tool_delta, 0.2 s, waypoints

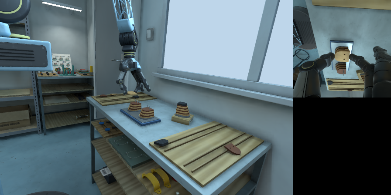R -77 185 843, 10 99 -12, 81 -1 59, 43, tips 0 -35 175, 30 100 174, 0 31 178, -30 105 172. Base. Camera 307, 2 25 97, 100 -7 0

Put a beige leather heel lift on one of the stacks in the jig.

R455504507500497501485t500507498i500500500m500490497r500503498
